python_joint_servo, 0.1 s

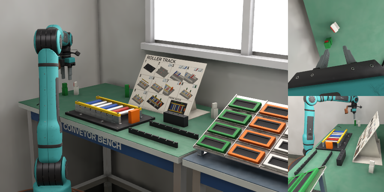R joints -63 7 94 0 79 -142, 361 597 937, 0 -1 -100, 42 -91 1, 44. Base. Camera -496 -1936 1508, 46 85 -25, 88 -48 -1
arm.servo_j([-1.107, 0.126, 1.638, -0.006, 1.379, -2.471])
arm.gripper.move(0.044)
base.move(0.000, 0.000, 0.000)

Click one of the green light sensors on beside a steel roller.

arm.servo_j([-1.134, 0.171, 1.597, -0.007, 1.367, -2.474])
